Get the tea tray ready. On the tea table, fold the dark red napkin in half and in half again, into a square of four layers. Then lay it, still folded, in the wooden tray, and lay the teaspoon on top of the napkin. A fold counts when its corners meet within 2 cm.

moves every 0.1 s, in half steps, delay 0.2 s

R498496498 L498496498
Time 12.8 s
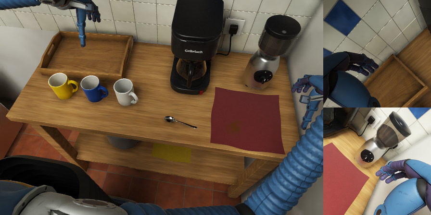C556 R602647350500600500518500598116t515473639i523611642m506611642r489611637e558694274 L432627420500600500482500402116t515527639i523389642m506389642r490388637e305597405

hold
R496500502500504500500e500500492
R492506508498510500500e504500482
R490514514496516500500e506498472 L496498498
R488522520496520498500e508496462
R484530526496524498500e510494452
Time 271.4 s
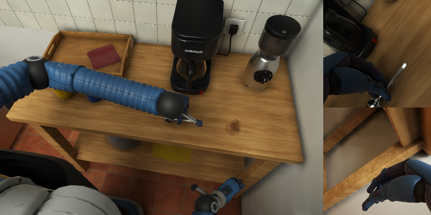C556 R570763316540591514571460558015t515527644i523556642m506556642r489557638e478697187 L512694368498600495465495406005t515470644i523448642m506452641r490451638e386644387

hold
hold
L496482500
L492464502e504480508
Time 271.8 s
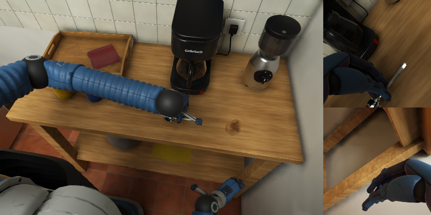C556 R570763316540591514571460558015t515527644i523556642m506556642r489557638e478697187 L512693369499600495465495406005t515470644i523448642m506452641r490451638e385643388

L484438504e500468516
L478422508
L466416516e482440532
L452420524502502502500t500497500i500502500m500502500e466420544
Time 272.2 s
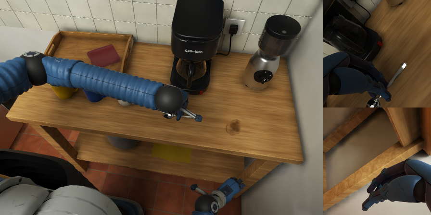C556 R570763316540591514571460558015t515527644i523556642m506556642r489557638e478697187 L510687369499600495465495406005t515470644i523448642m506452641r490451638e385640390

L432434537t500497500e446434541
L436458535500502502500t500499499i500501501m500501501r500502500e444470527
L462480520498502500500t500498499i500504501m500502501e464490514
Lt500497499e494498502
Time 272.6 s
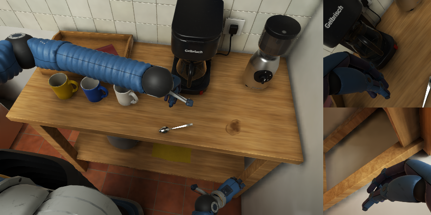C556 R570763316540591514571460558015t515527644i523556642m506556642r489557638e478697187 L501671375498600496465496407000t515465644i523451642m506453641r490452637e377627398

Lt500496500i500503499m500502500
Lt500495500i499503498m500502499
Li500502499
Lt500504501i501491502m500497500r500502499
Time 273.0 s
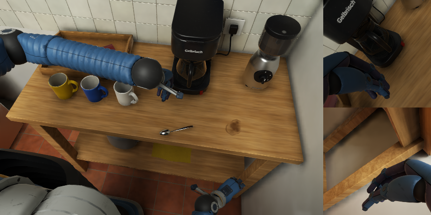C556 R570763316540591514571460558015t515527644i523556642m506556642r489557638e478697187 L497669377498600495464495407000t515464643i523454643m506454643r490454637e372625399

L494496500t499526503i503471505m501479505r501512488
Lt498549499i503453503m501455504r502520464
L498496498t500553494i500450497m500445499r501514445
Lt502532494i498468495m499462496r500499454
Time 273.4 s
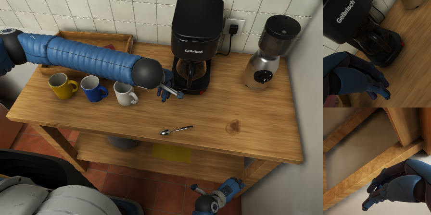C556 R570763316540591514571460558015t515527644i523556642m506556642r489557638e478697187 L496669377498600495464495407011t515471645i525442645m506448644r490459633e372625400

Lt502512497i498483496r500495474
Lt500508498m500492498
Lr500500496
Lt500505498
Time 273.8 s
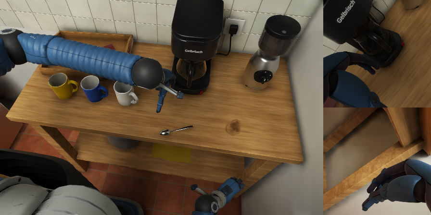C556 R570763316540591514571460558015t515527644i523556642m506556642r489557638e478697187 L497669377498600495464495407113t515521641i524392643m506394643r491469574e372625400

L500498496500498498500t500485502i500504500m500504500
L508502490500492498500i500507500m500508500
L518510480498484498500t500484502i500509500m500510500e536504488
L528516472498476496500t500489501i500510500m500510500e550490489
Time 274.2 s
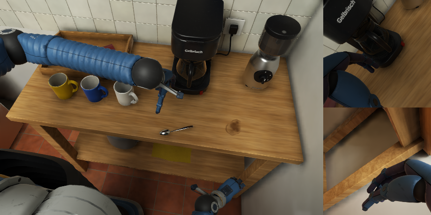C556 R570763316540591514571460558015t515527644i523556642m506556642r489557638e478697187 L497669377498600495464495407116t515524639i524390642m506390642r491469570e372626399

L534522468498472496500t500490502i500510500m500510500e558492485
L534524468498472496500t500490502i500511500m500511500e558512477
L532526470498474496500t500495498i500510500m500511500e554528471
L530526472498476496500t500501497i500510500m500511500
